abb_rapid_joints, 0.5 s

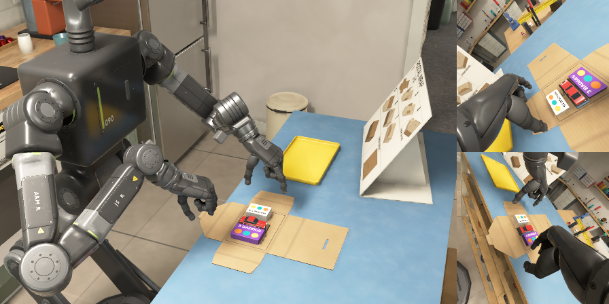R joints 32 40 -52 141 30 -82 36, 329 -68 84, 8 6 -99, 80 60 10, 19, tips 15 23 124, 15 70 125, 6 44 74, -10 40 66, -21 39 60. L joints 34 26 -42 123 18 -100 47, 431 112 78, 0 0 -100, -100 6 0, 61, tips 15 5 124, 15 -98 125, 6 -44 74, -10 -40 66, -21 -39 59. Torso joints 322. Base. Camera 834 -1014 869, -36 79 -50, 92 39 -3
T_ROB_R: MoveAbsJ [32.4,39.8,-51.5,140.5,29.7,-81.7,36.1], vmax, fine, tool0;
T_ROB_R: g_MoveTo 18.8;
T_ROB_R: Set_thumb [15.3,22.8,124.0];
T_ROB_R: Set_index [15.3,69.6,124.8];
T_ROB_R: Set_middle [6.1,43.6,73.9];
T_ROB_R: Set_ring [-9.9,40.2,66.2];
T_ROB_R: Set_little [-21.4,39.0,59.5];
T_ROB_L: MoveAbsJ [34.3,26.4,-41.7,123.1,18.4,-99.8,46.6], vmax, fine, tool0;
T_ROB_L: g_MoveTo 61.0;
T_ROB_L: Set_thumb [15.2,5.3,124.3];
T_ROB_L: Set_index [15.0,-97.8,125.0];
T_ROB_L: Set_middle [6.3,-43.8,74.0];
T_ROB_L: Set_ring [-9.8,-40.2,65.9];
T_ROB_L: Set_little [-21.1,-38.7,59.4];
Set_torso [321.9];
Set_base [0.0,0.0,0.0];

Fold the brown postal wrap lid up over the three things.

T_ROB_R: MoveAbsJ [12.7,33.5,-63.8,139.0,-7.5,-57.9,36.4], vmax, fine, tool0;
T_ROB_R: g_MoveTo 10.8;
T_ROB_R: Set_thumb [15.6,31.5,122.7];
T_ROB_R: Set_index [16.0,62.4,124.0];
T_ROB_R: Set_middle [6.1,43.5,73.2];
T_ROB_R: Set_ring [-9.9,40.2,65.3];
T_ROB_R: Set_little [-21.0,39.1,59.7];
T_ROB_L: MoveAbsJ [30.2,31.1,-40.4,121.6,19.6,-92.2,44.4], vmax, fine, tool0;
T_ROB_L: g_MoveTo 56.1;
T_ROB_L: Set_thumb [15.2,1.2,124.8];
T_ROB_L: Set_index [15.0,-95.5,125.0];
T_ROB_L: Set_middle [6.3,-43.8,73.7];
T_ROB_L: Set_ring [-9.9,-40.1,65.8];
T_ROB_L: Set_little [-20.8,-38.6,59.4];
Set_base [-0.1,-0.1,0.0];
